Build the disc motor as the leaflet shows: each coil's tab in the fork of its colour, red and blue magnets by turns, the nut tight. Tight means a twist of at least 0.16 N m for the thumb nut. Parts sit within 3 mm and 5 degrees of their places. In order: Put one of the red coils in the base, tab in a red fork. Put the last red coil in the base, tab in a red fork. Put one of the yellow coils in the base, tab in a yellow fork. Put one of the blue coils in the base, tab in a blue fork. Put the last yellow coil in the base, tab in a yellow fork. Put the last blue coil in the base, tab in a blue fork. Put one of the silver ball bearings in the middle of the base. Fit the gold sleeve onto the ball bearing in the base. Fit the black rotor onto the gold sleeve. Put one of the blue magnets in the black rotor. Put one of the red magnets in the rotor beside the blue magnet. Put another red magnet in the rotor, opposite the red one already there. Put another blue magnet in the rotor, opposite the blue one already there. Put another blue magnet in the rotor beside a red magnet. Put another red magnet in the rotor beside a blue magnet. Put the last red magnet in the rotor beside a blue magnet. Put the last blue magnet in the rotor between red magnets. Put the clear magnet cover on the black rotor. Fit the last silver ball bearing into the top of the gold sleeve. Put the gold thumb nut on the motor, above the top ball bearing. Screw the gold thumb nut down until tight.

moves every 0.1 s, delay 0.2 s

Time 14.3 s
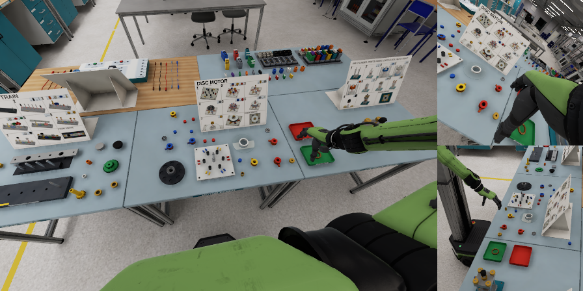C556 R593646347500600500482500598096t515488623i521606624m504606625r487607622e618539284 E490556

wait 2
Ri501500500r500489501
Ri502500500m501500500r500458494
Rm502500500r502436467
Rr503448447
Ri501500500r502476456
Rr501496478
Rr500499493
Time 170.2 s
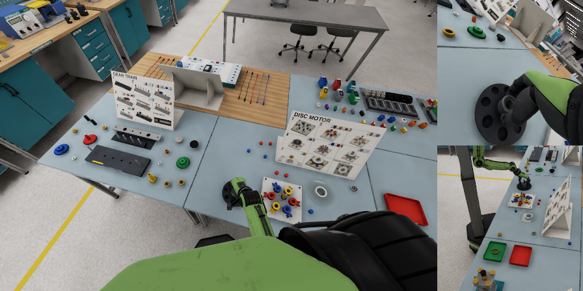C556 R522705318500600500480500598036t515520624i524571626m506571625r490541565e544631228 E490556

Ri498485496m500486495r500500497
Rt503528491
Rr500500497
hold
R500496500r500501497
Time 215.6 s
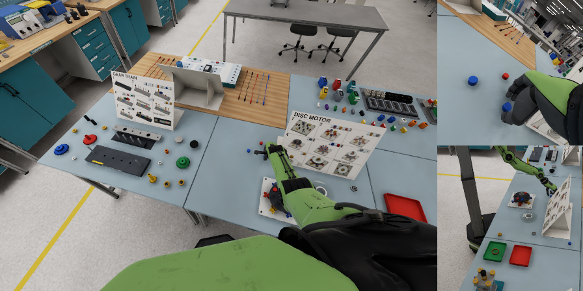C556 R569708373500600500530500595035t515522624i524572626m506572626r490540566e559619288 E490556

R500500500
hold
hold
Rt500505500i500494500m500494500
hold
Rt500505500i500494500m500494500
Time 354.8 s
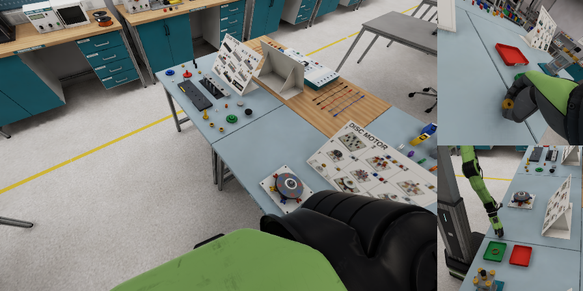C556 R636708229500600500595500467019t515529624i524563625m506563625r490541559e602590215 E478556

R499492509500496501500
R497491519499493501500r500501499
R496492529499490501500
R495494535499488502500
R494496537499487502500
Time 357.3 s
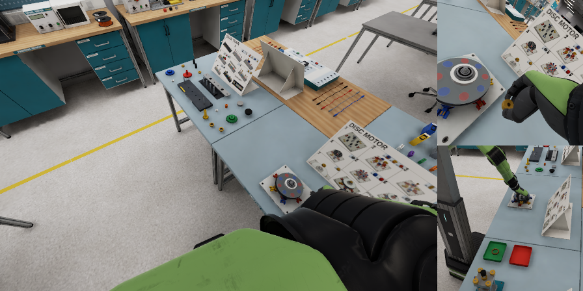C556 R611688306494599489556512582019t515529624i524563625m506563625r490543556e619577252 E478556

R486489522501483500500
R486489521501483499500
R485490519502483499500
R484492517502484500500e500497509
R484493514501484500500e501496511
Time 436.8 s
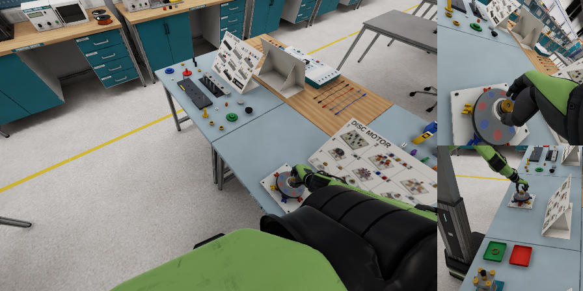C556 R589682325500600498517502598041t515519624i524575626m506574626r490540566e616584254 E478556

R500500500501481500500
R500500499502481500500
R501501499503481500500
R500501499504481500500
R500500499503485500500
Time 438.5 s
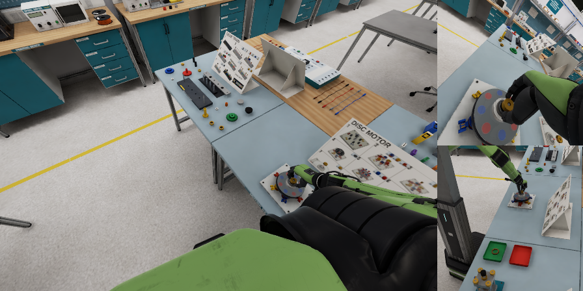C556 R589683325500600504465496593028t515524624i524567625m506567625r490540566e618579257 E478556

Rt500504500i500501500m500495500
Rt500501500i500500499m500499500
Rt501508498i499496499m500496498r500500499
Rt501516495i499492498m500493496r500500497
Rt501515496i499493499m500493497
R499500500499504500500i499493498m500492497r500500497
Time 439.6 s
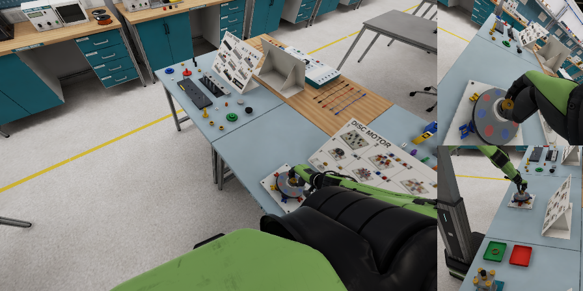C556 R589682325500600500486500599020t515528624i524564625m507563625r490540560e617580257 E478556

R500499501499519500500t502517495r500501498
R501499500499519500500t502520494i499492498m500492497r500501498
R501500500500519500500
R500499500500519500500t502522493i498491498m500491497r500501499
R500499500500519500500
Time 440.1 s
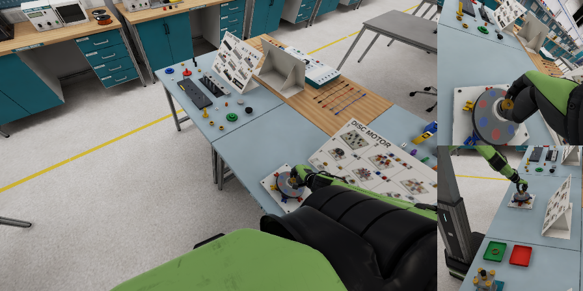C556 R589683325499600498523502597020t515528624i524563625m506562625r490542556e615586253 E478556

R500500500500519499500
R500500500500519499500
R500500499500520500500
R500500499500520500500
R499500499500519500500
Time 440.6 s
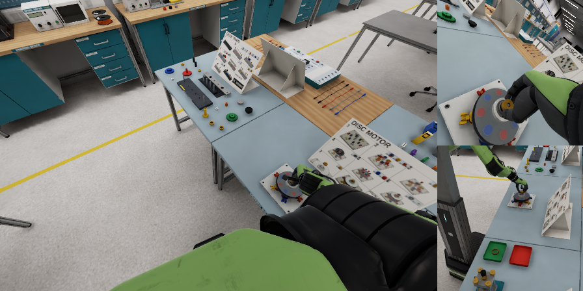C556 R589682326499600499556501583020t515528624i523563625m506562625r490543556e610595251 E478556

R499500500500519500500
R500500500500519500500
R500500499500519499500
R500500499500519499500
R500500499500519499500
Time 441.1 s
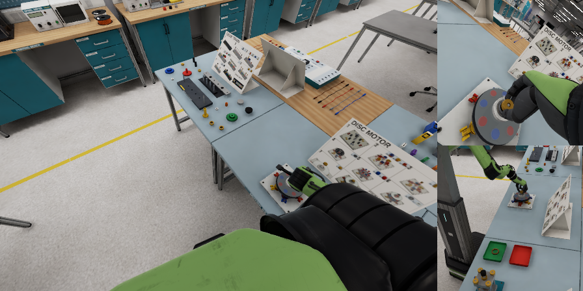C556 R589682326499600500582501557020t515528624i523563625m506562625r490543556e603604251 E478556

R500500499500519499500
R500500499500519499500
R500500499500519499500
R500500500501519499500
R500500500501519499500
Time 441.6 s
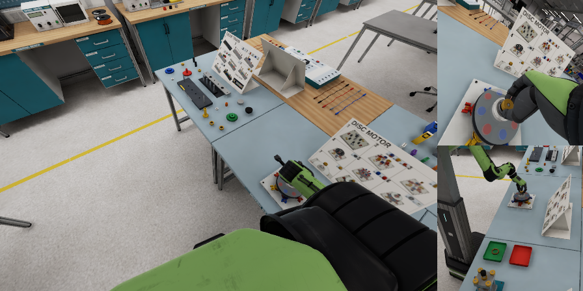C556 R589682326501600500596499528020t515528624i523563625m506562625r490543556e597610253 E478556

R499500500500519498500
R499500500500519498500
R500500500501519497500
R500500500501519497500
R500499500500515497500t501511497i500495498m500495498
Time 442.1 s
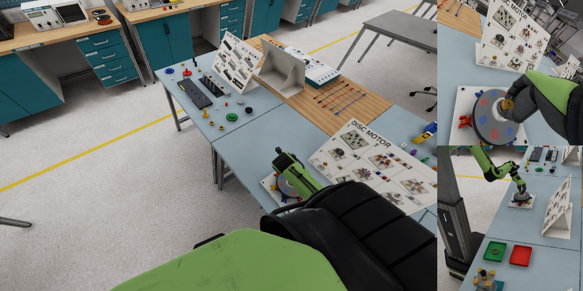C556 R589682326505600501599496489019t515528624i523563625m506562625r490543556e588617260 E478556

Rt501500500i500499500m500499500
R501500500500502500500t500498500i500501500m500501500
Rt500497500i499503500m500502500
Rt500497500i499504500m500504500
Rt501493500i500509500m500509500r500499502
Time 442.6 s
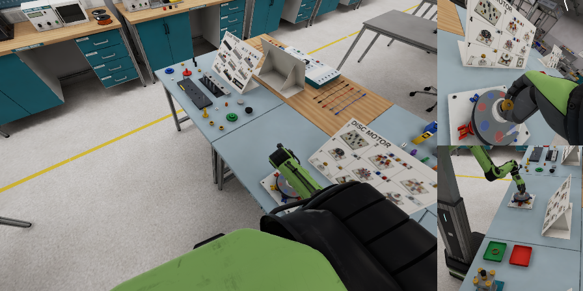C556 R590682326507600500597493475024t514525624i524565626m506564626r490543556e585619263 E478556

Ri500508500m500509500r500499505
Rr500497506
Rt500499500i500502500r500498506
Rr500499505
R500499500500495501500
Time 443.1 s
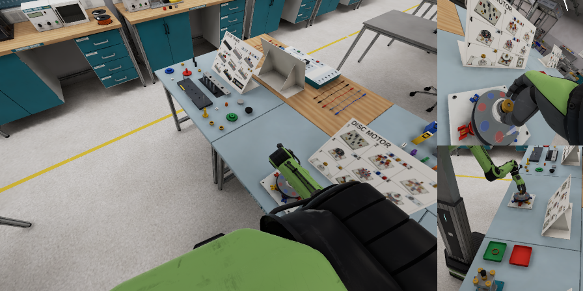C556 R590683326507600500597493475040t515519624i523574626m506574626r490540562e585619263 E478556

R500499500500488502500
R501500499499483503500r500500501
R500500499499481503500
R499500500500481503500
R499499501500481502500
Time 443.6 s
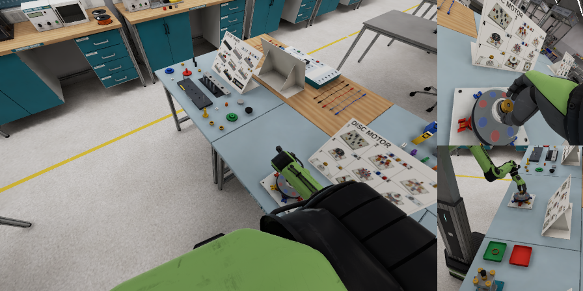C556 R590682326504600500600496497040t515519624i523574626m506574626r490540566e590616259 E478556

R500499501499481502500
R500500501499481501500
R500500500500481501500
R500500500500481501500
R500500499500481501500
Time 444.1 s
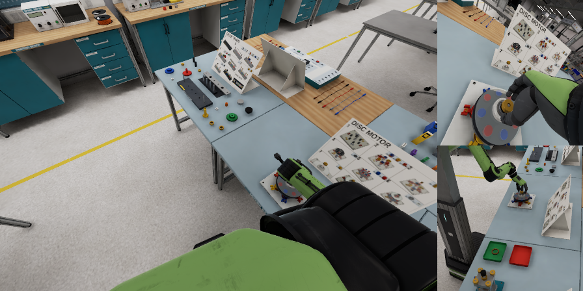C556 R589682326501600500594499533040t515519624i523574626m506574626r490540566e597610253 E478556

R500500499500481501500
R499501500499481501500
R499501500499481501500
R499500500500480501500
R500499500500480501500
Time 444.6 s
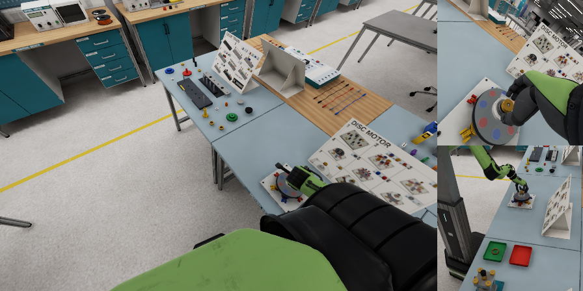C556 R589682326500600499579501561040t515519624i523574626m506574626r490540566e603604251 E478556

R500499500500481500500
R500500500500482500500
R500501500500481500500
R500501500500481500500
R501500500500481500500
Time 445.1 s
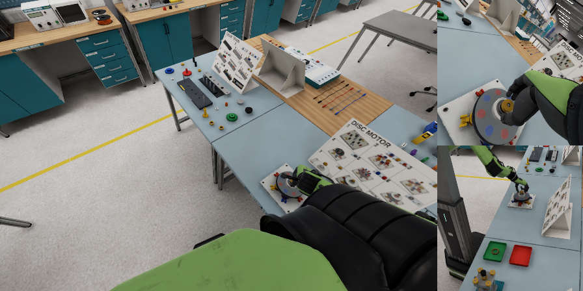C556 R589682326500600499548501588040t515519624i523574626m506574626r490540566e611593251 E478556

R501500500500481500500
R500500500500481500500
R499500500500481500500
R500500499500481500500
R500500499501481501500
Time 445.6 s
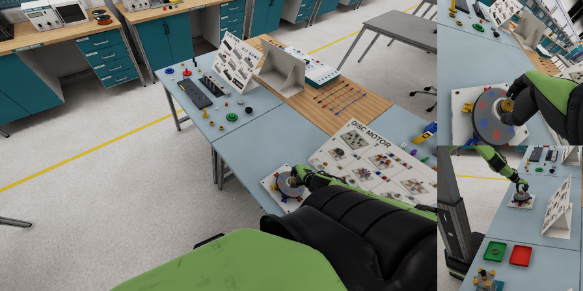C556 R589683325501600498514502599040t515519624i523574626m506574626r490540566e616585254 E478556

R500500500501481501500
R500500500502481500500
R500500499503481500500
R500500499503481500500
R499499499503486500500
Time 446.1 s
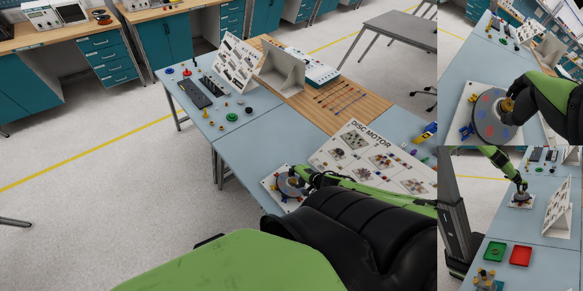C556 R589683325500600501478499598040t515519624i523574626m506574626r490540566e618580257 E478556

R499499499502493500500
R500500500
hold
hold
Rt500505500i500494500m500494500
hold
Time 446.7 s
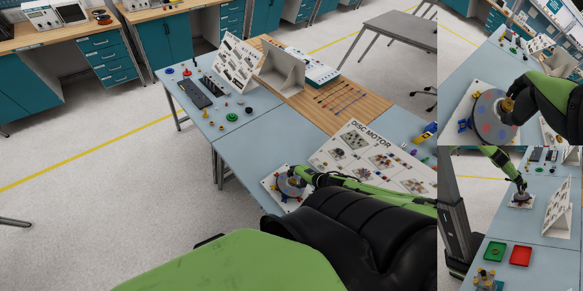C556 R589683325500600504465496593040t515519624i523574626m506574626r490540566e618579257 E478556

Rt500505500i500494500m500494500
Rt500504500i500494500m500494500
Rt500504500i500494500m500494500
Rt500504500i500494500m500494500
Rt500504500i500499500m500494500
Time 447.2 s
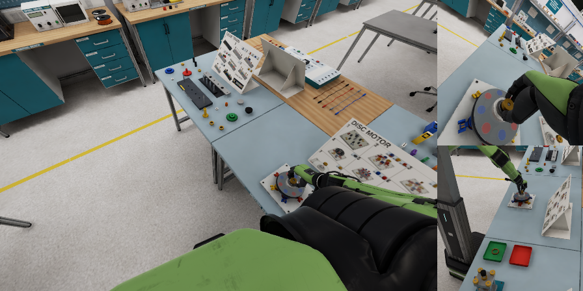C556 R589683325500600504465496594024t515526624i524565626m506565626r490540566e618580257 E478556

Rt500504499i500496499m500497499
Rt501512497i499493498m500494497r500501498
Rt501519494i499489496m499491495r500500497
R500500499499505500500t501515496i499492497m499492496
R499499500497512500500t501516495i499490497m499491496r500500497
R499499500497517500500r500500497
R500499500497519500500t502516495
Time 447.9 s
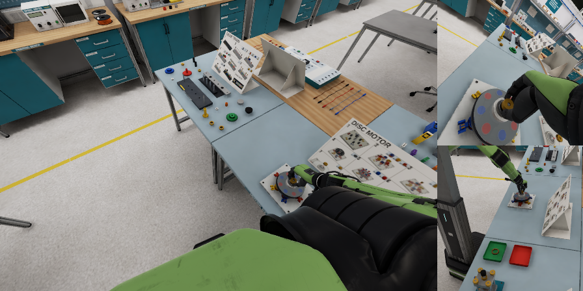C556 R589683325500600503470497595020t515528624i524563625m506563625r490540563e618580257 E478556

R500499500498520500500t503517495i498490497r500500497
R500499500499520500500m500490496
R500499500499519500500t503518495r500501497
R500499500499519500500
R499499499500519499500t502519494
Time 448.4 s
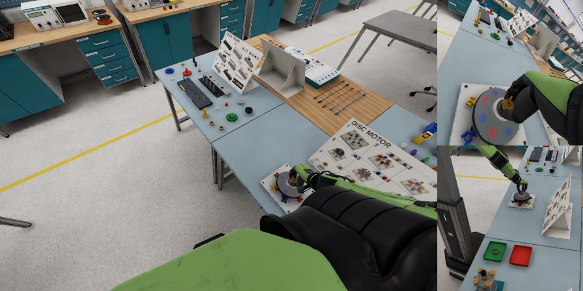C556 R589683325500600498506502600019t515528624i525563625m506562625r490540559e616584255 E478556

R499499499500519499500t502520494i497490497r500501499
R499499499500519500500t502521493i497489496m500490496
R499499499500519500500t503523493i498488496r500501499
R499499499500519500500r499501499
R499499499500520500500
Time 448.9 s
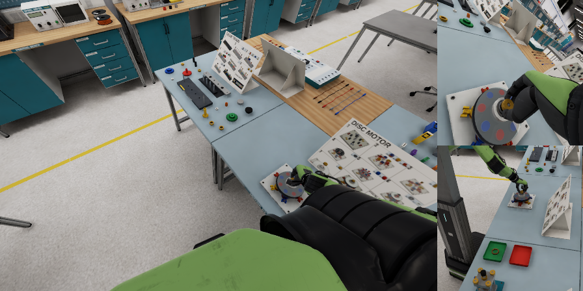C556 R589683325500600498541502591019t515528624i524563625m506562625r490542556e612592251 E478556

R499499500500520500500
R499499500500519500500
R499499499500519500500
R499499499500519499500
R499499500500519499500
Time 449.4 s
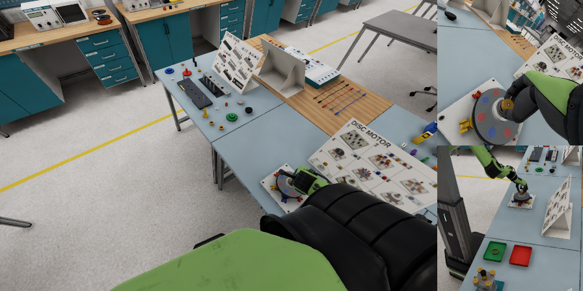C556 R589683326499600499571501570019t515528624i525562625m507562625r489543556e606601250 E478556

R499499499500519499500
R499499499500519499500t505522493
R500499499500519499500
R500499499501519499500
R499499499501519499500t507522492i497489496m499488495
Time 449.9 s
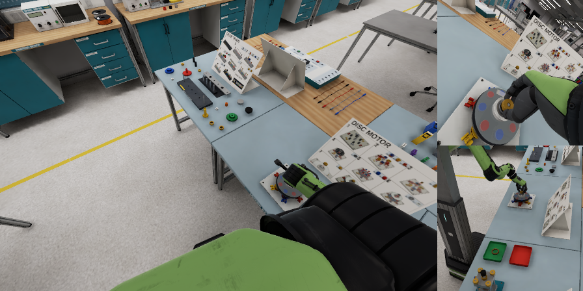C556 R589683325500600499591500541019t513528624i525562625m507563626r489543556e598609253 E478556

R499500500500520499500
R499500500500520498500t509522493
R499499500501520498500
R499499499501520498500t512523493
R499499500501520497500
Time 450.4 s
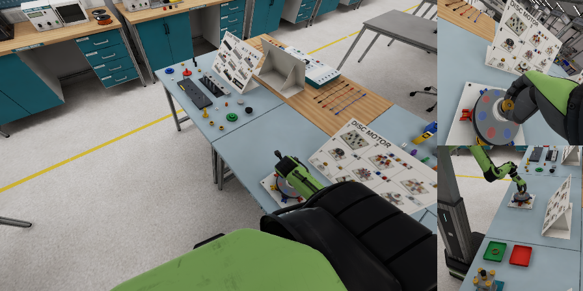C556 R589683326502600500600498506019t511528624i525561625m507563626r489543556e591615258 E478556

R499499501501520497500t514523493
R499500501500515497500t508512498i498494499m499494498
R499500502500507499500t501500500i500499500m500501500
Rt501498500i500501500m500502500
R500500501500501500500t502497500i500502500m500503500
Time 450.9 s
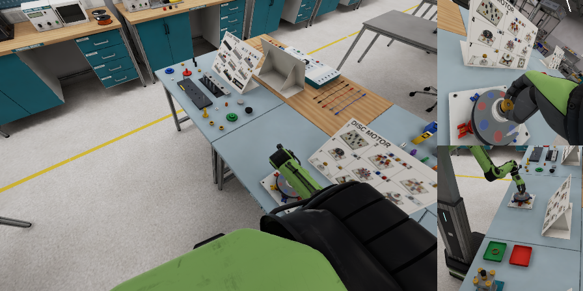C556 R590683326507600500597493475019t509528624i525562626m507562626r489543556e585619263 E478556

Rt502496500i500504500m500503500
Rt502493500i500509500m500509500r500499502
Rt503493500i499510499m500509499r501498506
Rt503496500r501498508
Rt503499500i499503500r501498506
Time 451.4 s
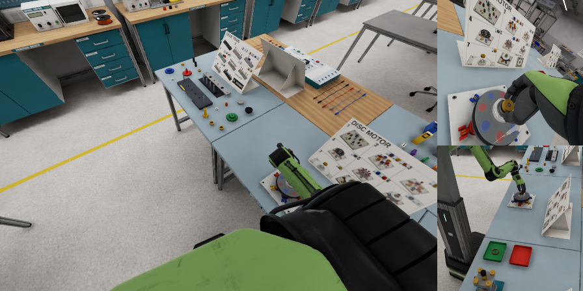C556 R590683326507600500596493474033t511522624i525569626m507570626r489542557e585619264 E478556

Rr500499504
R500500500500496501500r500500503
R500500500500488502500
R501499499500482503500
R500499499499481503500
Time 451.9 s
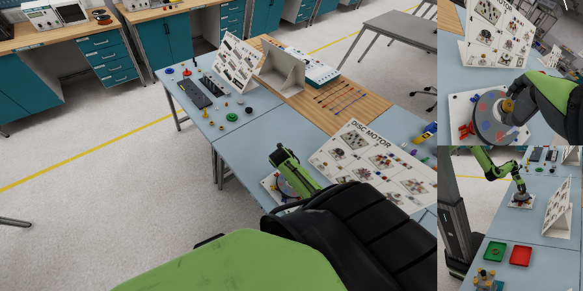C556 R589683326507600500597493476040t514519624i524574625m507575625r490540565e585619263 E478556

R500500499499481503500
R500500500499481502500
R499500500499481502500
R499500500500481502500
R500500500500481502500
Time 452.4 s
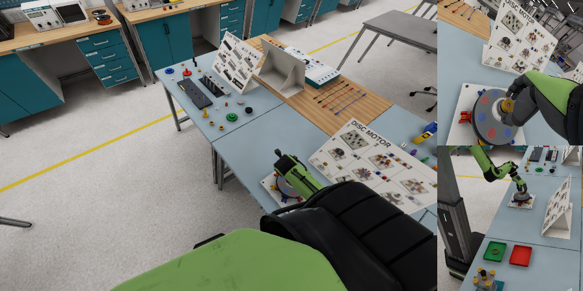C556 R589682326502600500599498514040t514519624i524574625m507575625r490540566e594613256 E478556

R500500500500481501500
R500500500500481501500
R500500500500481501500
R500500500499481501500
R500500500499481500500
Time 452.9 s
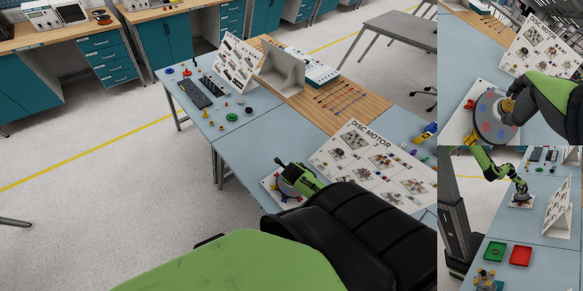C556 R589682326500600500587500549040t514519624i524574625m507575625r490540566e601606251 E478556

R499500500500481501500
R499500500500481501500
R500500499500481500500
R500500499500481500500
R500500500500481500500
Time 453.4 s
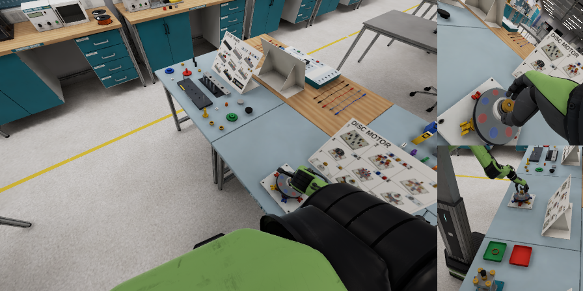C556 R589682326500600499565501576040t514519624i524574625m507575625r490540566e608597250 E478556

R500500500500481500500
R500500500500481500500
R501500500500481500500
R500499500500481501500
R500499499500481501500
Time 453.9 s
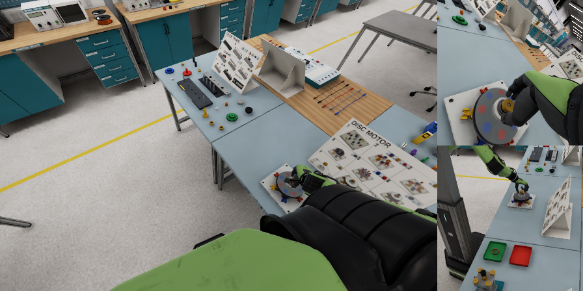C556 R589683326500600498533502594040t514519624i524574625m507575625r490540566e614588253 E478556

R500500499500481500500
R500500500501481500500
R500500501501481500500
R500500500502481500500
R500500499503481500500
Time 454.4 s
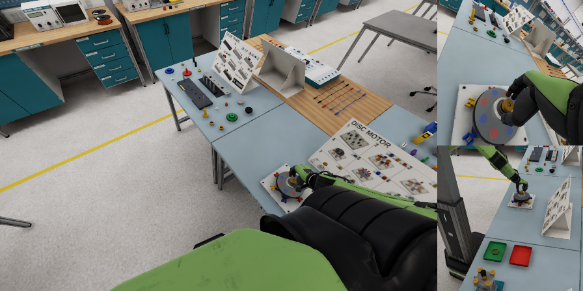C556 R589682325500600499497501600040t514519624i524574625m507575625r490540566e617581256 E478556

R500500499503481500500
R500500499503486500500
R500500500502493500500
hold
hold
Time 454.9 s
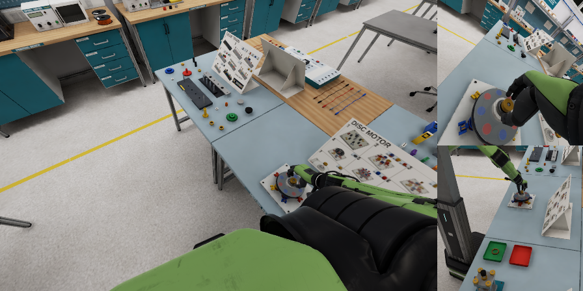C556 R589683325500600504467496594040t514519624i524574625m507575625r490540566e618580257 E478556

hold
Rt501504500i500495500m500495500
hold
Rt500504500i500495500
Rt500503500i500495500m500495500
Rt500503500i500495500m500495500
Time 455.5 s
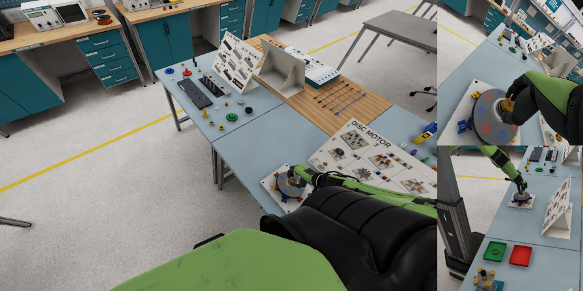C556 R589683325500600504466496594032t515523624i524569625m507570625r490540566e618580257 E478556

Rt500503500i500495500m500495500
Rt500504500i500495500m500495500
Rm500495500
Rt500499500i499500500m500495500
R500500499t501507499i499495499m500497499r500500499
Rt501515496i498492497m499495497r500500497
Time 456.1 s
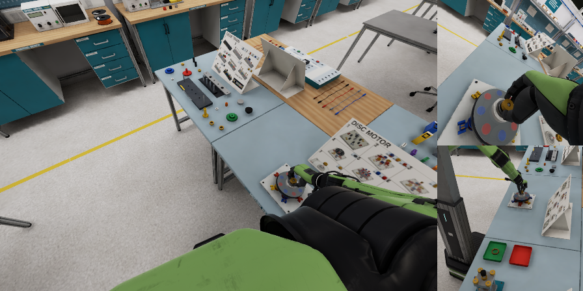C556 R589683325500600504466496594023t515525624i524564626m507563626r490540566e618580257 E478556

Rt502521494i498489497m499492496
R500500499499505500500t501517495i498490497r500500497
R500500500497512500500r500500497
R500500501497518500500
R500500501497520500500t504518494i499489496m500491496r500500497
R500499500498520500500t505520494r500500497
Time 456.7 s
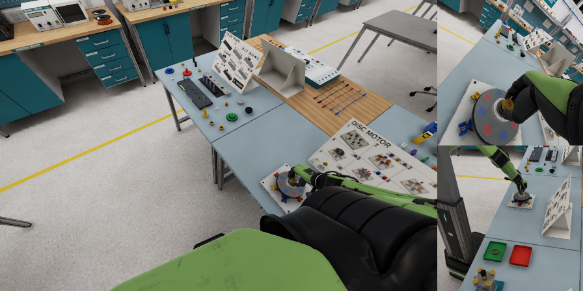C556 R589683325500600501477499597020t513528624i524563626m506563625r490540561e618581256 E478556

R501500500499519500500t507520494
R502500500499519500500t509520494m499490495r500501498
R501499500499520500500
R500499499500520500500t511520494i497491497m499491496r500501498
R499499499500520499500
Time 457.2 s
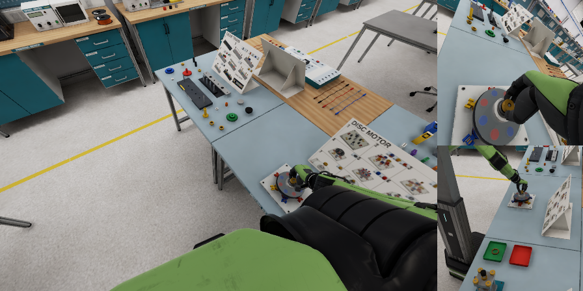C556 R589683325500600498514502599018t509529623i525561625m506562624r490541558e615585254 E478556

R499499499500520499500t513519494i497490496m500492497r500501499
R499499499500519500500
R500500499500519500500
R501499499500520500500t513519494i497490497m499489496r499501500
R501499499500520500500
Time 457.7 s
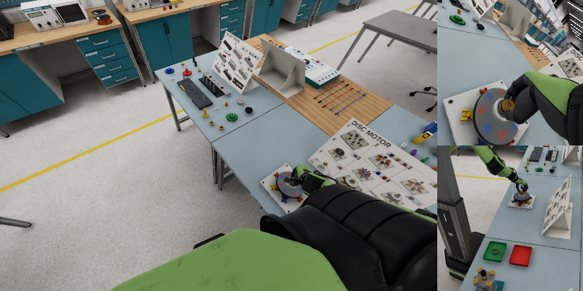C556 R589683325499600499548502588019t510529623i525561625m506564625r490542556e611594251 E478556

R500499499500520499500
R498499500500520500500t513520494i496487496m500493497
R498500501500520500500
R498500501500520500500
R497499502501519500500
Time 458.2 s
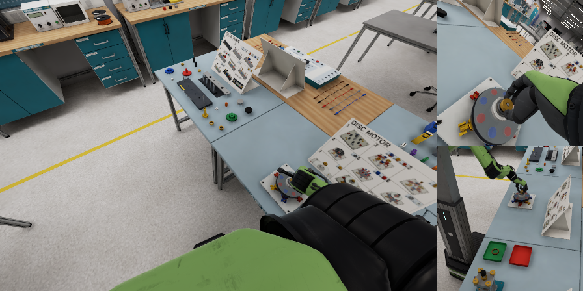C556 R589683325500600499576501565018t511529623i525563626m506561624r489543556e604602250 E478556

R497499503501519500500t515518494i498484494m500497499
R497500504500520500500
R497499505500520499500
R497499505501519499500
R498499505501519499500
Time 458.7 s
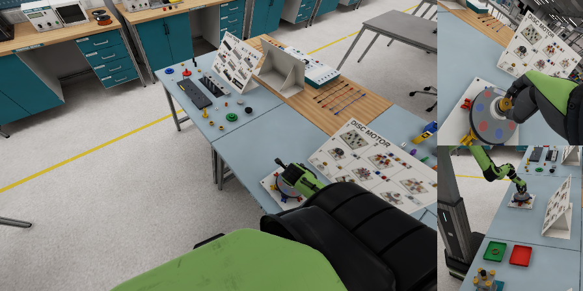C556 R590683325501600499594500533015t511531623i525564626m506558623r489543556e596611254 E478556

R498499505501519499500
R498499506502520499500
R498499506502520498500
R498499506501519498500m500499500
R499499506501519497500
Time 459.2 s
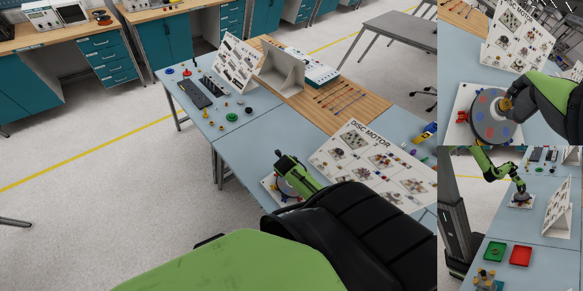C556 R590683325504600500600496497014t510531623i525563625m506558623r489543556e589617260 E478556

R499499506502515498500t509508498i498492498
R499499507502508499500t501499500i500501500m500500499
Rt501497501i500502500m500502500
Rt503495501i500503500m500504500
Rt504495501i500503500m500504501
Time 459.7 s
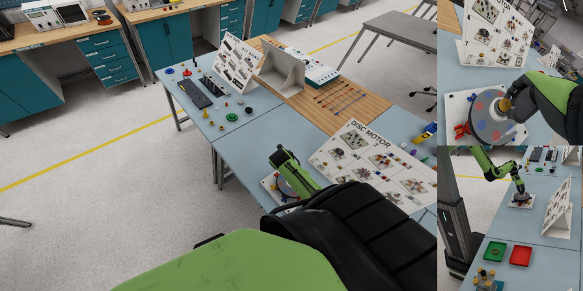C556 R590683325508600499596493474013t507533622i525564626m506557623r489543556e585619264 E478556

Rt504492501i500507500m500510501r500499502
Rt505489501i500508500m500513501r501498506
Rt504493501i499506500m501514501r501497507
Rm501507501r500498506
Rt502500500m500501500r500499504
